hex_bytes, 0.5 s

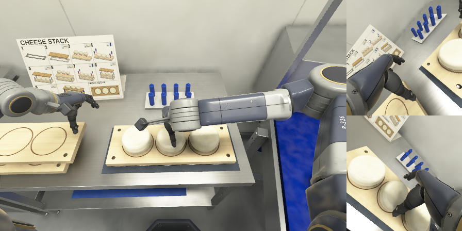R -11 501 331, 1 100 -3, -23 3 97, 96, tips 15 -12 123, 24 104 125, 6 107 125, -10 40 66, -21 39 61. L -312 471 364, 0 100 0, -27 0 -96, 96, tips 15 12 123, 24 -106 124, 6 -107 125, -10 -40 66, -22 -39 60. Base. Head 0 52. Camera 635, 0 78 62, 100 0 0

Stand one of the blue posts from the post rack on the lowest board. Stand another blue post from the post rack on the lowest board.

6B99E57DF8008008004968058F980C80570180C8017058048008008008008008009025958337F280D7D655C8016D58117FE9178107FC8F7804800800800800800800800800800800800
